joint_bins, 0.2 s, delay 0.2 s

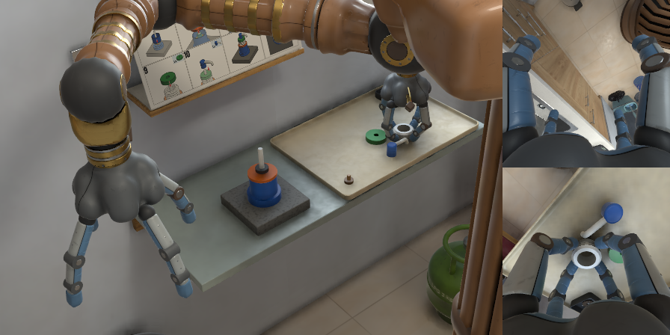R joints 27 49 -88 95 49 -95 38, 603 7 31, 0 -1 -100, 89 46 -1, 50, tips 0 -34 179, 35 0 179, 0 36 179, -35 0 179. L joints 51 92 81 118 -96 -97 -45, -65 729 400, 0 0 -100, 57 -82 0, 195, tips 0 110 179, 110 0 179, 0 -110 179, -110 0 179. Torso joints 405. Camera -844 660 1107, 79 -12 -60, -21 -97 -8

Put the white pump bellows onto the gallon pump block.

128 128 128 128 128 128 128 43 128 128 128 128 128 128 128 128 128 128 128 128 128 128 128 128 128 128 128 255 128 128 128 128 128 128 128 128 128 128 128 128 128
